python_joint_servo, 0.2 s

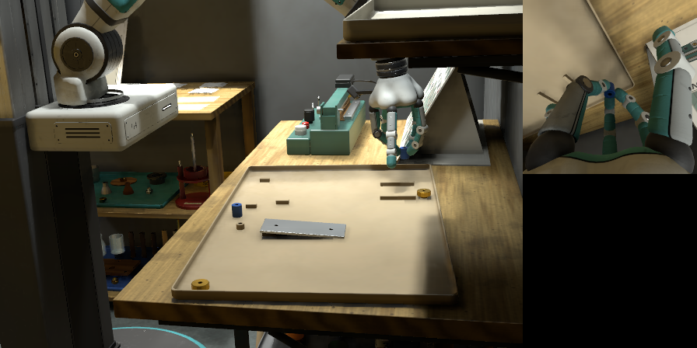R joints -6 39 89 1 44 -4, 688 64 60, 14 2 -99, 98 15 14, 12, tips 0 -13 146, 90 -29 145, 8 11 146, -9 12 146, -100 -33 140. Torso joints 563. Base. Camera 762 -1355 438, -24 93 -29, 97 23 -6
arm.servo_j([-0.096, 0.681, 1.555, 0.013, 0.765, -0.064])
arm.gripper.move(0.012)
arm.move_thumb(0.000, -0.013, 0.146)
arm.move_index(0.090, -0.029, 0.145)
arm.move_middle(0.008, 0.011, 0.146)
arm.move_ring(-0.009, 0.012, 0.146)
arm.move_little(-0.100, -0.033, 0.140)
torso.move(0.563)
base.move(0.000, 0.000, 0.000)

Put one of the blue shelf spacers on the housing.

arm.servo_j([-0.104, 0.645, 1.557, 0.011, 0.799, -0.055])
arm.gripper.move(0.000)
arm.move_thumb(0.000, 0.002, 0.137)
arm.move_index(0.089, -0.029, 0.145)
arm.move_middle(0.000, -0.001, 0.138)
arm.move_ring(-0.001, 0.000, 0.139)
